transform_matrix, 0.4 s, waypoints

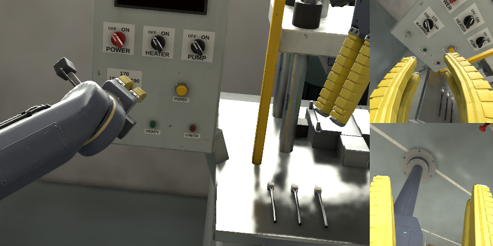R 429 -124 1287, 0 0 -100, 8 -100 0, 110. L 825 87 1155, 84 -46 -28, -6 -60 80, 41. Camera -144 385 1571, 84 -37 -40, -37 -93 8
right matrix: 0.997 0.079 0.001 0.429 0.079 -0.997 0.000 -0.124 0.001 0.000 -1.000 1.287; gripper: 0.110
left matrix: 0.541 -0.063 0.839 0.825 0.650 -0.602 -0.464 0.087 0.534 0.796 -0.285 1.155; gripper: 0.041

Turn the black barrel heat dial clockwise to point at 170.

right matrix: 0.997 0.079 0.000 0.429 0.079 -0.997 0.000 -0.123 0.000 0.000 -1.000 1.287
left matrix: 0.360 -0.202 0.911 0.938 0.790 -0.454 -0.413 0.071 0.497 0.868 -0.003 1.115; gripper: 0.040
